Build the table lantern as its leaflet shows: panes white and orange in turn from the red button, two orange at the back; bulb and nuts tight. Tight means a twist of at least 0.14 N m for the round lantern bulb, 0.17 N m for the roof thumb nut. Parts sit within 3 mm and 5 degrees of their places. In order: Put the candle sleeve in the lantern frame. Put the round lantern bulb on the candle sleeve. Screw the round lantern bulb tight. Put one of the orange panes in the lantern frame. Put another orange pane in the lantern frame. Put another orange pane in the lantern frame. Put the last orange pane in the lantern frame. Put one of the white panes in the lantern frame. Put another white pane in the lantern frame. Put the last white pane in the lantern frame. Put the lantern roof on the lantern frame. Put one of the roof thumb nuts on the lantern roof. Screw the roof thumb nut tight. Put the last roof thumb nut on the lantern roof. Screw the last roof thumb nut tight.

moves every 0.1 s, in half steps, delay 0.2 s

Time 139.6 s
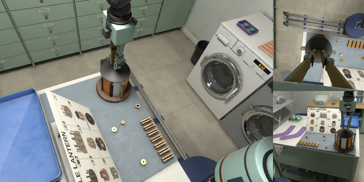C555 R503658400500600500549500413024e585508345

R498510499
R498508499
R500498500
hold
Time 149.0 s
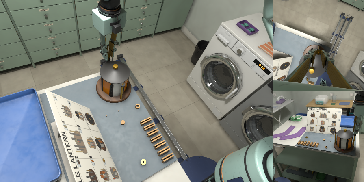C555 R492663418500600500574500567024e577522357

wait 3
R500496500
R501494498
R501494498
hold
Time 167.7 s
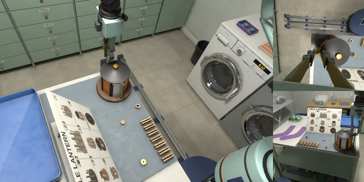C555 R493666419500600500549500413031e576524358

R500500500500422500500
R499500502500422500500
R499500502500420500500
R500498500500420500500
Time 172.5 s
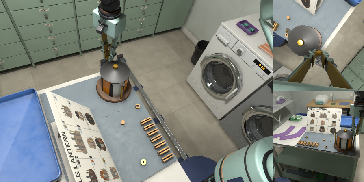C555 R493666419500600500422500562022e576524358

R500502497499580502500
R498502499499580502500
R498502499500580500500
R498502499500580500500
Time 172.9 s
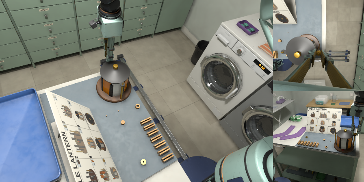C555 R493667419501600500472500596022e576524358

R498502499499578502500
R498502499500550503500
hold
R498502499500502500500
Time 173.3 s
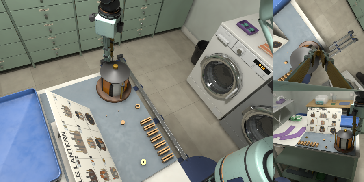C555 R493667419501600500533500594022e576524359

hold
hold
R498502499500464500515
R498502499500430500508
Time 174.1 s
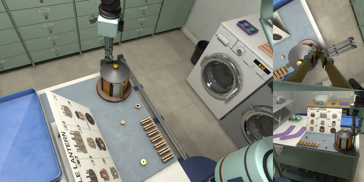C555 R493667419500600500500500600022e576524358

R500502497500418500500
R500498500500420500500
R500498503500420500500
R500500503500420500500
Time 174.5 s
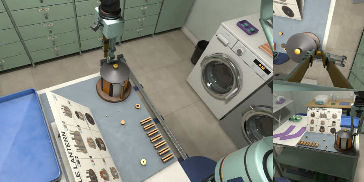C555 R493667418500600500441500581031e576524358

R500502500500422500500
R500500500500422500500
R500500500500420500500
R500500500500420500500
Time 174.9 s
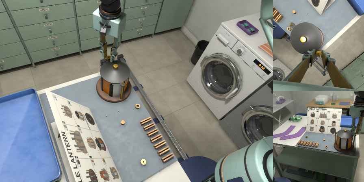C555 R493667419500600500405500532031e576524358

R500500500500420500500
R500500500500422500500
R500500500500422500500
R500500500500420500500
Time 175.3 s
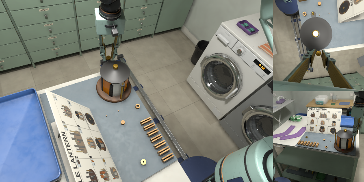C555 R493667419500600500404500470031e576524358

R500498500500420500500
R500498500500422500500
R500500500500422500500
R500500500500420500500
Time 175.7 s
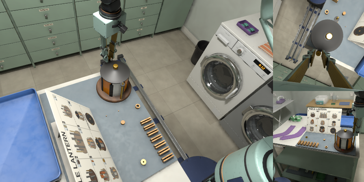C555 R493667419500600500439499421031e576524358

R500500500500420500500
R500500500500420500500
R500500500500420500500
R500500500500422500500
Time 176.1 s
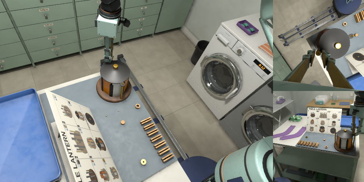C555 R493667419500600499496499400031e576524358

R501500498500422500500
R501500498500420500500
R500500500500420500500
R500500500500420500500
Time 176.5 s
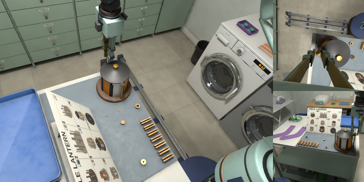C555 R493667419500600499555499416031e576524358

R500502500500422500500
R500500500500422500500
R500500500500420500500
R500500500500420500500
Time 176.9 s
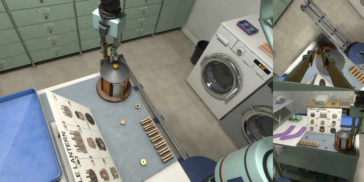C555 R493667419501600499593499464031e576524358

R500500500500420500500
R500500500500420500500
R500500500499422502500
R502500501499432502500
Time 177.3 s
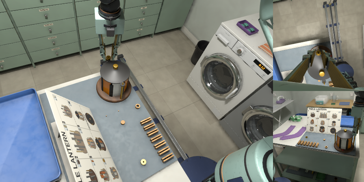C555 R493667419501600500597499525031e576524358

R502500501500462500500
hold
hold
hold
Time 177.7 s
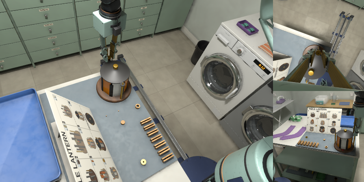C555 R493667419500600500574500567031e576524358

R500500500500534500488
R500500500500568500500
R500500500500580500500
R500500500500580500500
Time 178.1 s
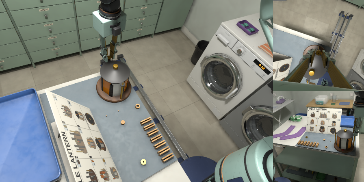C555 R493667419501600500581500559031e576524358

R500500500500580500500
R500500500500580500494
R500500500500580500500
R500500500500580500500
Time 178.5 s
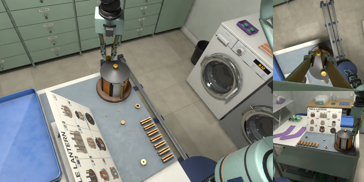C555 R493667419500600500600500501024e576524358

R501500498500580500500
R503502500500580500500
R503502500500580500500
R503502500500580497500
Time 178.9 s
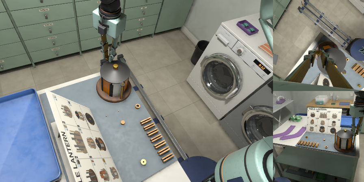C555 R493667419500600500582500442023e576524358

R501500498500580497500
R501500498500578500500
R501500498500578500500
R501500498500580500500
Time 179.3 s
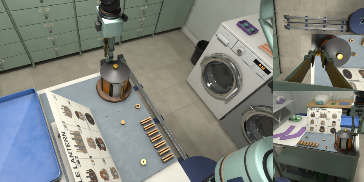C555 R493667419500600500532500405023e576524358

R501500496500580500500
R500500497500580500500
R500500497498580499500
R500500497498578499500
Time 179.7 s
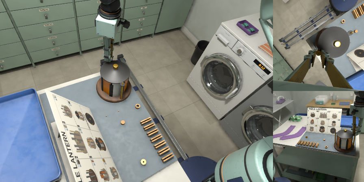C555 R493667419500600500472500404022e576524358

R500500497500578500500
R500500497499580502500
R500500497499580502500
R500500497500580500500
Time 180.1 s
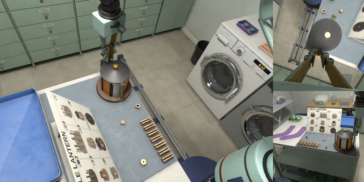C555 R493667419500600500422500438022e576524358

R500500497500580500500
R500500497499580502500
R500500497499578502500
R500500497500578500500
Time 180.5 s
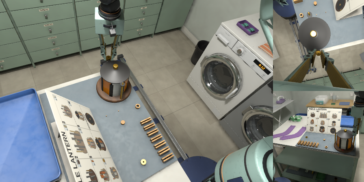C555 R493667419500600501400500495022e576524358

R500500497500580500500
R500500497499580502500
R500500497499580502500
R500500497499580502500
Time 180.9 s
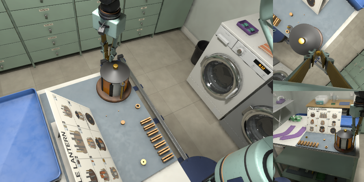C555 R493667419500600501416500554022e576524358

R500500497500578500500
R500500497500580500500
R500500497500580500500
R500500497500578500500
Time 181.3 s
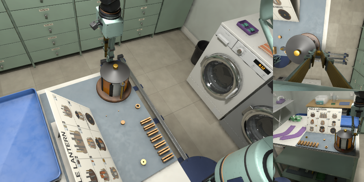C555 R493667419500600500463500593022e576524358

R500500497500580500500
R501500498500570500500
R501500498500538500500
hold
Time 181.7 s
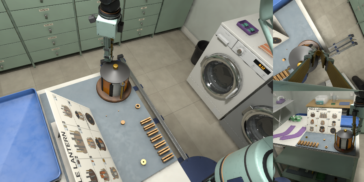C555 R493667419501600500524500597022e576524358

hold
R500500497500464500514
R500500497500430500508
R500500497500418500500
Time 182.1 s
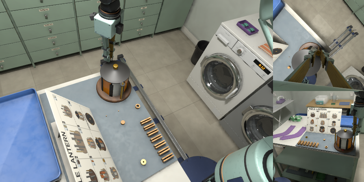C555 R493667419501600500540500592022e576524358

R500500500500418500500
R499500502500420500500
R499500502500420500500
R500500500500420500500
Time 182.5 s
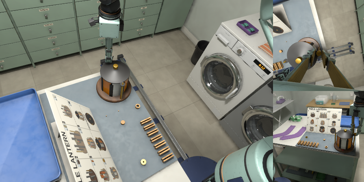C555 R493667419500600501484499599031e576524358

R502500501500420500500
R500500500500420500500
R500500500498420499500
R498500499498420499500
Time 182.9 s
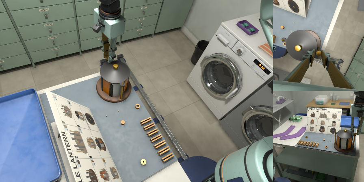C555 R493667419500600501429499571031e576524358

R500500500500420500500
R501500498500420500500
R500498500500420500500
R500500500500420500500
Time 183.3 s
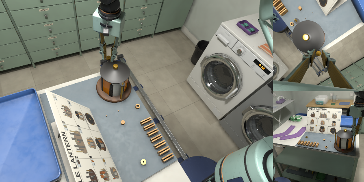C555 R493667419500600500401500516031e576524358

R501500498500420500500
R500500500500422500500
R500500500500420500500
R500500500500420500500
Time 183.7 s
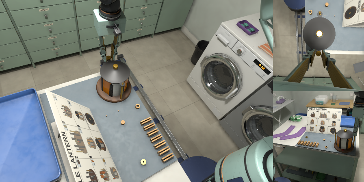C555 R493667419500600500411500455031e576524358

R500500500500420500500
R500500500500420500500
R500500500500420500500
R500500500500420500500
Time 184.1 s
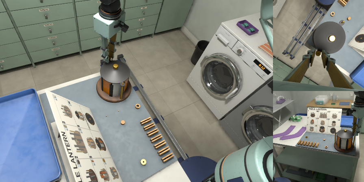C555 R493667419500600500454500411031e576524358

R500500500500420500500
R500500500500420500500
R500500500500422500500
R500500500500422500500
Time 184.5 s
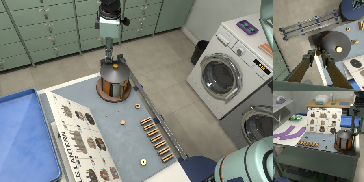C555 R493667419500600500514500401031e576524358

R500502500500420500500
R500500500500420500500
R500500500500420500500
R500498500500422500500
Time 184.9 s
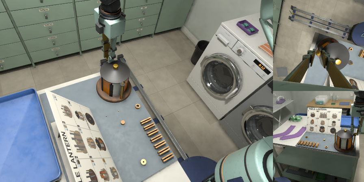C555 R493667419500600500569500428031e576524358

R500500500500448500500
hold
R500500500500498500500
hold
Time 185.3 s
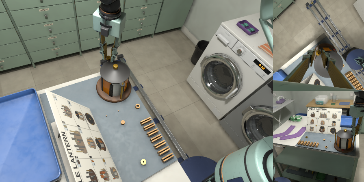C555 R493667419500600500596500473031e576524358

R500500500500504500488
R500500500500528500500
R500500500500560500500
R501500498500578500500
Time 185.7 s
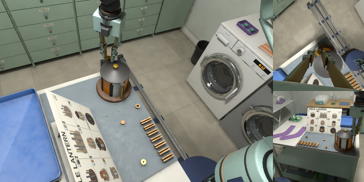C555 R493667419500600500596500473029e576524358

R501500498500582500500
R503500497500582500495
R504500498500582500500
R504500498500582500500
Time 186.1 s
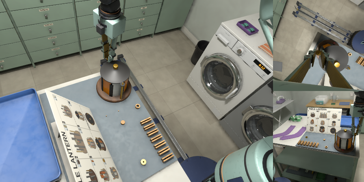C555 R493667419500600500569500428022e576524358

R503500497500580500500
R503500497498580499500
R503500497498582499500
R505500497498582499500
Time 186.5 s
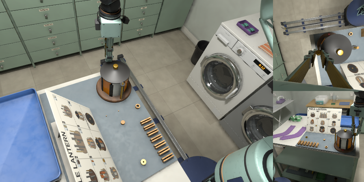C555 R493667419499600500514500401022e576524358

R504502495498580499500
R504502495498582499500
R504502495498580499500
R504502495498566499500
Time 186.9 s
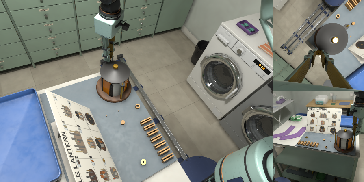C555 R493667419499600501454500411022e576524358

R502502494498552499500
R502502494498548499500
R504500495497548500500
R504500495497546500500
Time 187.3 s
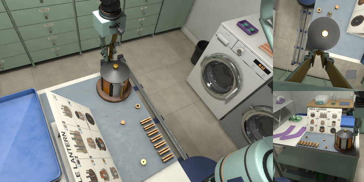C555 R493667420500600501416500446022e576524358

R501500496498546499500
R501500496498548499500
R501500496498548499500
R499500494498546499500
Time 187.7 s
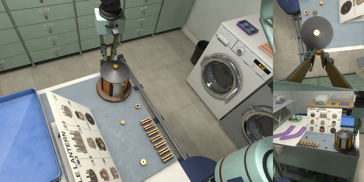C555 R493667420500600501402500479022e576524358

R499500494499546502500
R499500494499546502500
R499500494498546499500
R498500496498546499500
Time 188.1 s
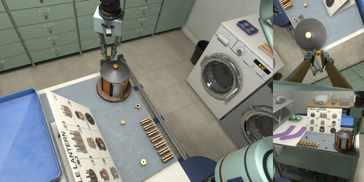C555 R493667420500600501401500515022e576524358

R498500496499548502500
R498500496499548502500
R498500496499546502500
R498500496499546502500
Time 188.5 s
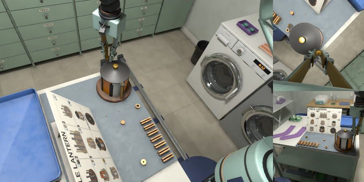C555 R493667419500600501413500549022e576524358

R498500496499546502500
R498500496499546502500
R498500496500548500500
R498500496500548500500
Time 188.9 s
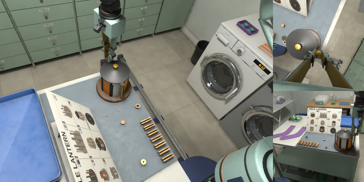C555 R493667419500600501435500576022e576524358

R498500496499546502500
R498500496499546502500
R497498497499546502500
R497498497500546500500
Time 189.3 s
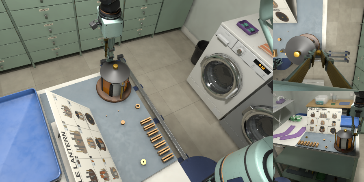C555 R493667419500600501467500594022e576524358

R497498497500548500500
R498500499499548502500
R500500497499546502500
R498500499500546500500
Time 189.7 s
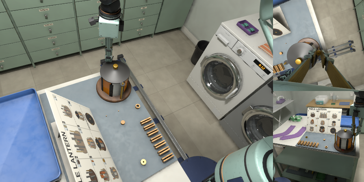C555 R493667419501600500502500600022e576524358

R497500497500544500500
R498500499500526500500
R498500499
hold
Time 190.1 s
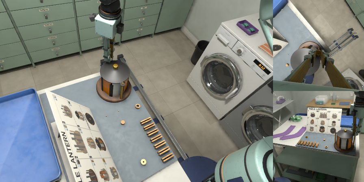C555 R493667419501600500536500593022e576524358

hold
R498500499500466500514
R498500499500434500508
R498498499500422500500
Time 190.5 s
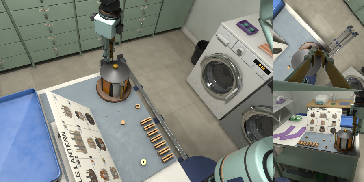C555 R493667419501600500536500593022e576524358

R498498499500420500500
R502500501500420500500
R502500501500422500500
R500500500500422500500
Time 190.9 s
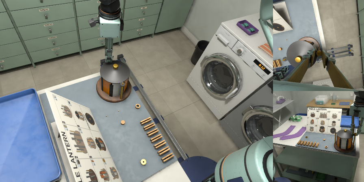C555 R493667419500600501478499597031e576524358

R500500500500422500500
R499500502500422500500
R499500502500422500500
R498500499500422500500
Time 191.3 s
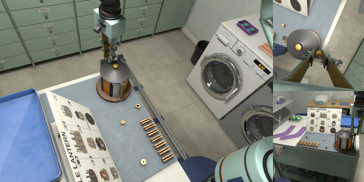C555 R493667419500600501426500567031e576524358

R498500499500422500500
R500500500500422500500
R500500500500432500500
R500500500500464500500
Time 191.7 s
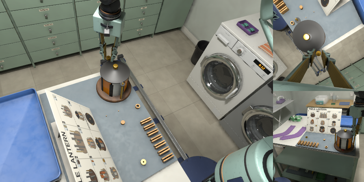C555 R493667419500600500401499513031e576524358

R500498500500490500500
hold
R500500500
R500502500500502500488
